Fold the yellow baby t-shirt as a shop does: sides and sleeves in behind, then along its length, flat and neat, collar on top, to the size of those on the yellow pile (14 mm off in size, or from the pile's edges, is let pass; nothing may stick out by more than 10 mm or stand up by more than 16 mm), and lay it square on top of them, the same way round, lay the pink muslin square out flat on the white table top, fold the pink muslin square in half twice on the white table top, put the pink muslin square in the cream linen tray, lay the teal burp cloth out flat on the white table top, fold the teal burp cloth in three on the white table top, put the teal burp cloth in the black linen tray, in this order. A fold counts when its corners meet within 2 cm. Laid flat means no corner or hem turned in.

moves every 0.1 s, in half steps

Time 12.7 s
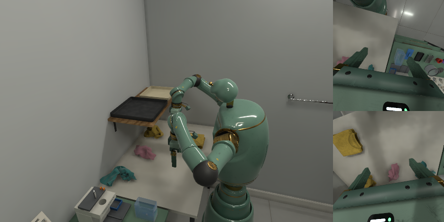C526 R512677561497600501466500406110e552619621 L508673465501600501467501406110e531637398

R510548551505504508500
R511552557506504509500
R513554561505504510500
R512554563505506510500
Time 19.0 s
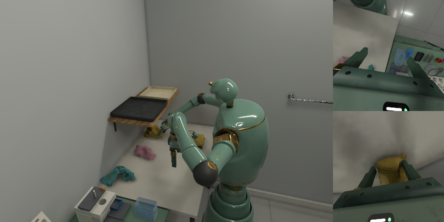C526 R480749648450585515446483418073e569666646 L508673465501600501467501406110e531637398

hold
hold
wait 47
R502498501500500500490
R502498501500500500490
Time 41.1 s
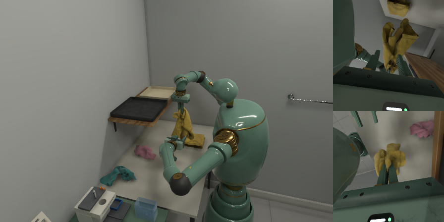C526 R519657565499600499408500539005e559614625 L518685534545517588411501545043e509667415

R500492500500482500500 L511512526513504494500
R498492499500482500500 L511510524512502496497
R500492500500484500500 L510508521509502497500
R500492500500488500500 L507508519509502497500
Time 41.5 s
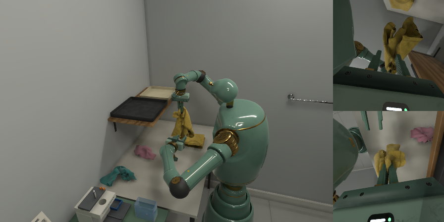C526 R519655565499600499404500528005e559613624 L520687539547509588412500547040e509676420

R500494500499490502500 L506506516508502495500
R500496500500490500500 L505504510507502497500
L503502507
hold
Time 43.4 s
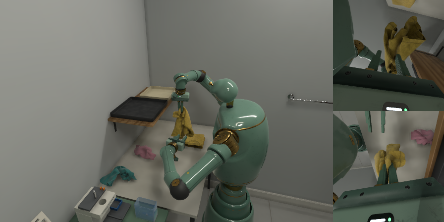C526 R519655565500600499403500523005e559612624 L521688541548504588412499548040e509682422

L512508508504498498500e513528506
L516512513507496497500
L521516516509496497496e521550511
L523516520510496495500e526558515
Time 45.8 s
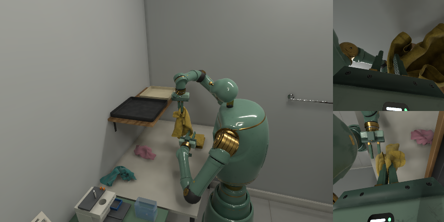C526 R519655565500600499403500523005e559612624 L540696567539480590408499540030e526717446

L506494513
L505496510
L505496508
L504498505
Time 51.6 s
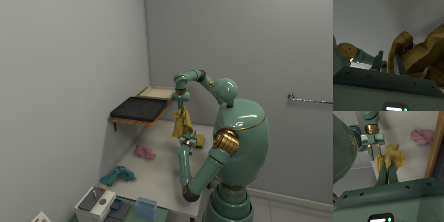C526 R519655565499600499403500523005e559612624 L541695569539480590408499540030e525717449

L499496502
L500494504
L500492504
L501492506
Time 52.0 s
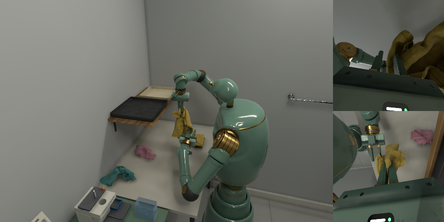C526 R519655565500600499403500523005e559612624 L541694570539480590408499540030e524716449

L500490507
L500490507
L498490506
L498490506
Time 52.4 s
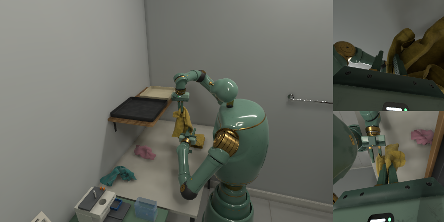C526 R519655565500600499403500523005e559612624 L540692572539480590408499540030e523715451

L498490506
L500492504
L500494504
L501494503
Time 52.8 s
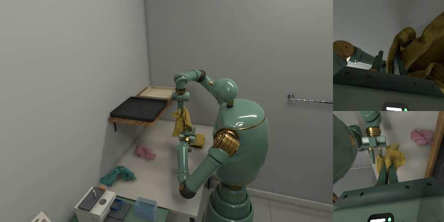C526 R519655565500600499403500523005e559612624 L540691573539480590408499540030e521714452

L501496503
hold
hold
hold
hold
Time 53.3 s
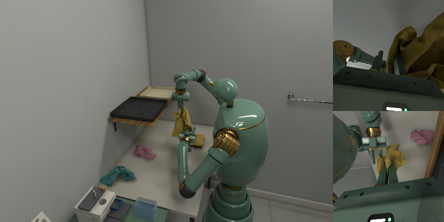C526 R519655565500600499403500523005e559612624 L540690573539480590408499540030e521714453

hold
hold
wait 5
L501498498500500500493
hold
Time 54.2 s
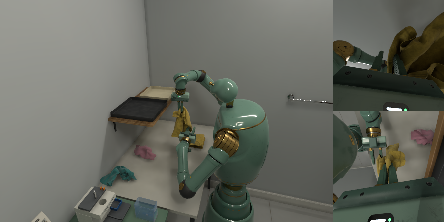C526 R519655565500600499403500523005e559612624 L540690573539480590408499540023e521714452

hold
L502500501500500500492
hold
hold
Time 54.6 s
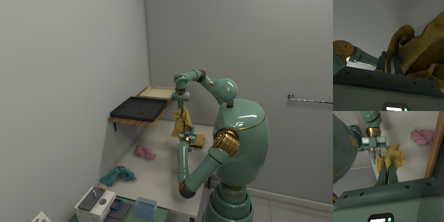C526 R519655565500600499403500523005e559612624 L540690573539480590408499540015e521714453

L501500498500500500493
hold
L500498500500500500503
L500498500500500500495
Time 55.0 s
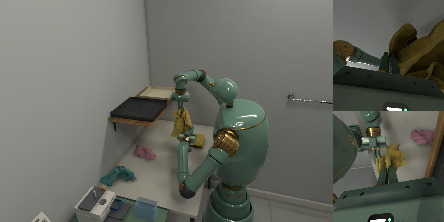C526 R519655565499600499403500523005e559612624 L540690573539480590408499540007e521714452

hold
hold
hold
hold
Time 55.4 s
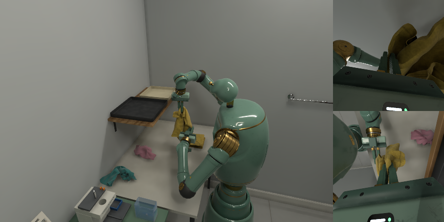C526 R519655565500600499403500523005e559612624 L540690573539480590408499540008e521714452

hold
hold
hold
hold
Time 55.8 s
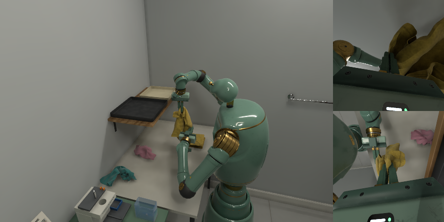C526 R519655565500600499403500523005e559612624 L540690573539480590408499540002e521714452

hold
hold
hold
hold
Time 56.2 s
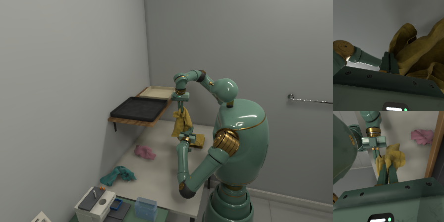C526 R519655565499600499403500523005e559612624 L540690573539480590408499540002e521714452

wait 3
B500502500
B498507500
B495515501
B493525501
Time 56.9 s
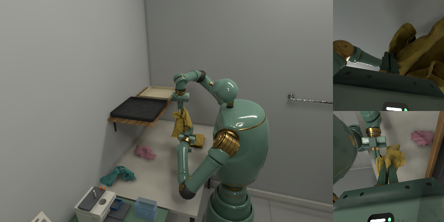C526 R519655563500600499403500523005e559612621 L540690570539481590408499540002e521714449

B491533501
R500498496502500501500 B488540501
B487544501
B486547501
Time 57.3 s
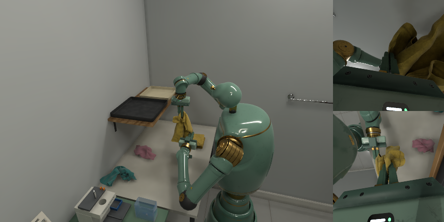C526 R518655548499600499403499523005e558612604 L539690555539481590408499540002e520714432

B486548502
B486547502
R500500500 B487544501
B489539501
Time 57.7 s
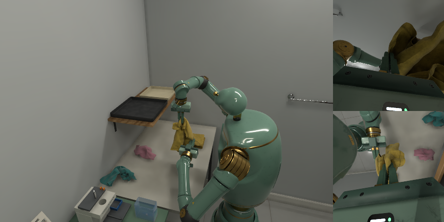C526 R517655524499600500403499522005e557612583 L538690531538480590408499539002e520714411

B491531501
B494523501
B496514500
hold
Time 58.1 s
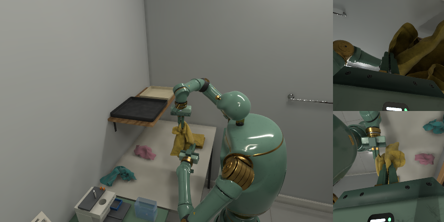C526 R516655513499600500402499522005e556612572 L537690521538480590408499539002e519714400

L502500504
hold
hold
hold
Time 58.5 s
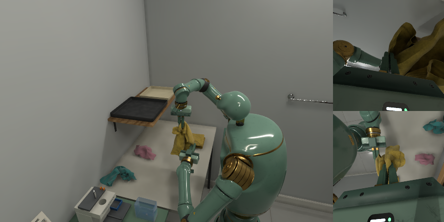C526 R516655513499600499403499522005e556612572 L537690521538480590408499539002e519714400

hold
hold
hold
hold
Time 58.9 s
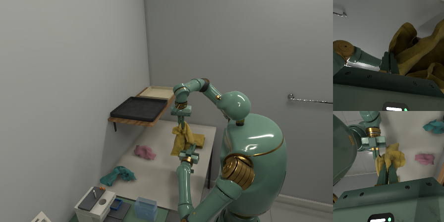C526 R516655513499600499403499522005e556612572 L537690521538481590408499539002e519714400

R496500495500504500500 L499496494494498501500
R489500491499508502500 L496494488490498501500
R485500486498512503500 L492494483486496500500
R484500485498514503500 L489494481484496502500
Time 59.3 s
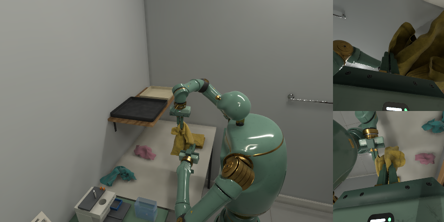C526 R515655512498600499404499526005e555612571 L537690519537485592407501538002e513708397

R482500484498514503500 L488490478482496502500
R480502483498516503500 L489490476482496502500
R478502479498518503500 L487490475480494501500
R478500479498518503500 L487490475478494500500
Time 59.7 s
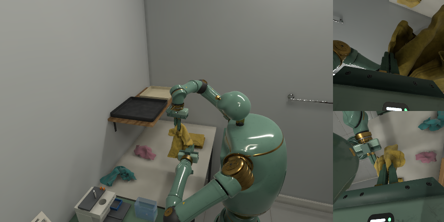C526 R510655508496600498408497539005e552613568 L534688514533499594406505533002e500687392

R476500478497520505500 L484490473477494502500
R475502479497520505500 L485490471476494504500
R476502478497520505500 L485488471475494503500
R475500477497522505500 L483488470475492503500
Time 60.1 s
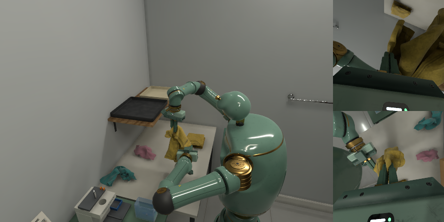C526 R504656503493600496415496552005e548614564 L530685508528516595404509527002e492659390

R474500478497522505500 L485488469475492503500
R474500478497522505500 L485488469475494503500
R474500478497522505500 L486488470472494503500
R474500478497524505500 L486488470472492503500
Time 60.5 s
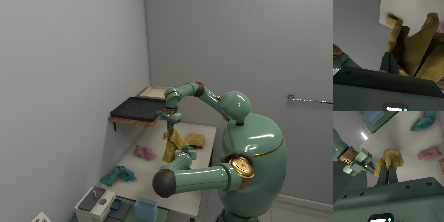C526 R499656499489599496423495564005e545614559 L527683502524531592403512521002e495635388

R475502479497522505500 L488488471472492503500
R477502480498522503500 L488488471473492501500e545396508
R478502483498522503500 L488488471473494501500
R478502483497522505500 L489488474473494504500
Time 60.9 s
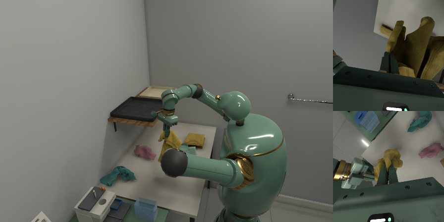C526 R493657494486599496437494577005e542615554 L523681495517551584402514511002e504614389

R478502486497520505500 L492490476473492504500
R480502487497520505500 L495490478473492501500
R482502488495520504500 L494490480477486499500
R480502487495520504500 L491488480481480497500
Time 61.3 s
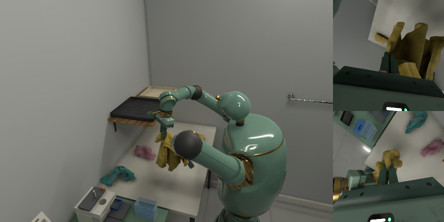C526 R488657491482598495449495586005e540617551 L521679490510566575401514501002e515599392

R482502488495520504500 L491488480483476496500
R482504488494520506500 L491488480484476495500
R485504490495518504500 L495490482484476495500
R487504491495516504500 L498492484484480495500e541472510
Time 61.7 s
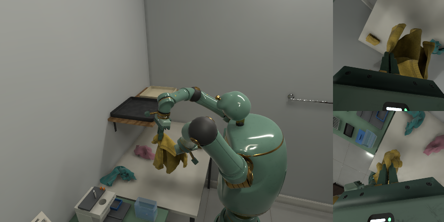C526 R484658489479598494461497592005e539618549 L519676486500574567403517482002e527588395

R485502493495516504500 L498492484487482494500e519488496
R485502493495516504500 L492490483485478493500e500506478
R484504492495518504500 L489488481484472495500e500506478
R482506491495520504500 L489488481483470496500e504504486
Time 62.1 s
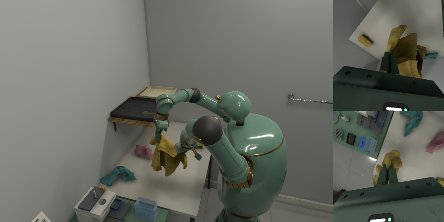C526 R481659487476597494473499596005e537620547 L518675482494581558408518465002e529588392

R482504491492522505500 L493486481482470495500e507498493
R482504491492522505500 L494486480481468493500e507498497
R482504491494522506500 L494486480481468493500e504496500
R480506490495520504500 L495488478481470493500e503496507
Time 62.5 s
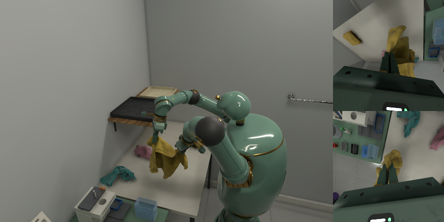C526 R477660485472596493488504599005e536622545 L516672478485588544419515443002e531587391

R480506490495520504500 L494488480480470494500e502494511
R482506491494520506500 L496488481480470494500e505494515
R483506494492520505500 L496488481481470493500e504494517
R483504494493520503500 L496488481481472493500e504494517
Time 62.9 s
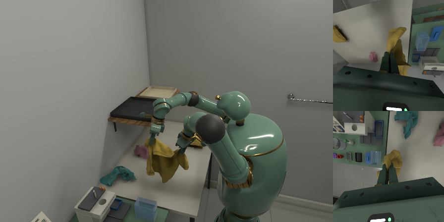C526 R472662484468594493503508600005e534624543 L514669474482594528434509425002e532586393

R485504493495520504500 L498488482483474494500e504492519
R487506491495518504500 L498490482484474495500e502494518
R487504494495516504500 L498488484484474495500e496498517
R488504497495514504500 L500490486484478495500e492502516
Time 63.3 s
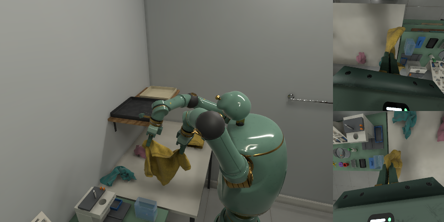C526 R470663482465594494514511598005e533625541 L514667470482597514448503414002e532585396

R489504495495514504500 L499490487486480496500e491502513
R490504493496514502500 L499492487488482497500e492502512
R492504495496512502500 L500492488489482498500
R492502497498510503500 L499492490491486496500e495500511
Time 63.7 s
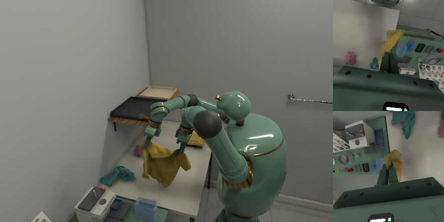C526 R467664481463593495523515596005e533626539 L513665467484599503461496408002e531585399

R494502498499508502500 L500494493492488497500
R497502498497506501500 L499496494496492500500e492502505
hold
hold
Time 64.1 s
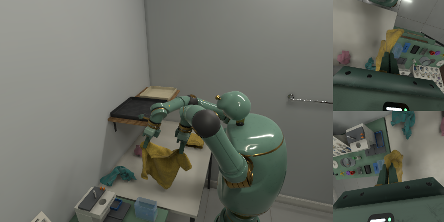C526 R466665481461592495528517595005e532627539 L513664466485599497468492405002e529586400

R502498501
hold
hold
hold
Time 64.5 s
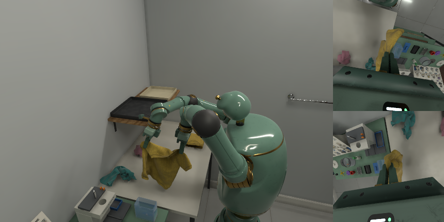C526 R466665481461592495528517595005e532627539 L513664466485599497468492405002e529586400

hold
hold
hold
hold
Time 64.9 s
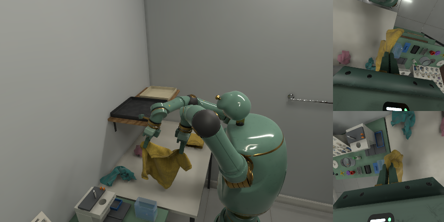C526 R466665481461592495528517595005e532627539 L513664466485599497468492406002e529586400

hold
hold
hold
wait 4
R500506500 L500502500498500499500
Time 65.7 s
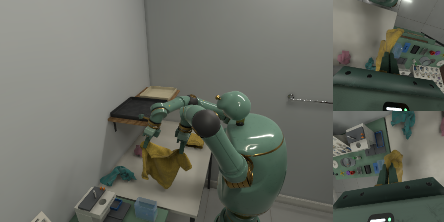C526 R466665481461592495528517595005e532627539 L513664466485599497468492406002e529586400

R500514500501500498500 L501506498e487510499
R500520500 L501508498498498499500
R498524499 L501510498e481512497
R500526500 L504510498499500497500
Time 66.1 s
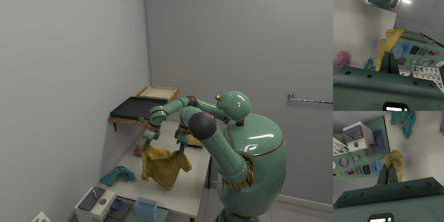C526 R465669481462592495528516595005e532629539 L513666466486599496469492405002e526588400

R500530500498502499500 L504510498e479514496
R498532499 L501512498499500497500
R498532499499500497500 L501512498e479514499
R498532499 L502512497499498497500
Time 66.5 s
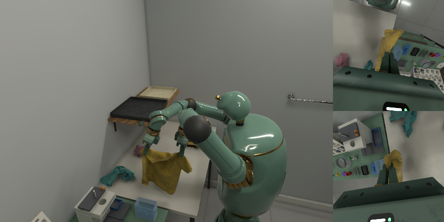C526 R465676481463593495528516595005e531633540 L513669465488599496468492406002e522591399

R499532497 L502512497e479516499
R499530497 L501512498498500499500
R501528498499500497500 L501510498498500499500e481516500
R500524500 L504510498
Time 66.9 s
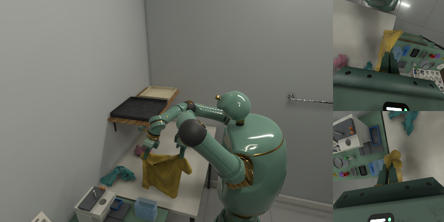C526 R465683480465593495528516595005e530637540 L513672465490599495469492405002e518594399

R498522499 L504508498499500497500e482516498
R500518500 L501506498
R500514500 L500504500e485514497
hold
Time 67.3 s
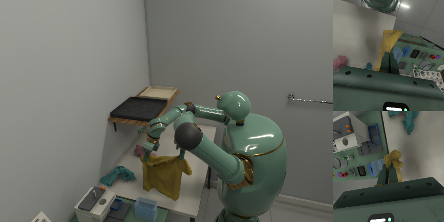C526 R464687480465593495528516595005e529639540 L513673465491599495468492405002e515597398

L503500499
R503498499
hold
hold
